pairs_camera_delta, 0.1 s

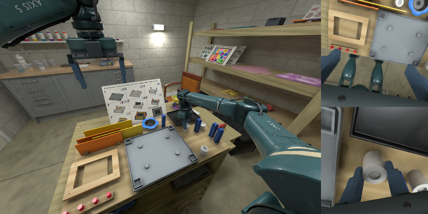R 168 120 690, 18 89 42, 59 -44 68, 37. L -181 -83 349, 0 84 54, 92 -21 33, 110. Base. Head -23 33. Camera 536, 0 -84 -54

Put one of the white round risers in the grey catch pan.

R: position x=-23 y=-11 z=-22 rotation rx=-0.1 ry=+0.0 rz=+0.0 grip=-12 | L: position x=+0 y=+0 z=+0 | base forward=+0 left=+0 turn_left=+0.0
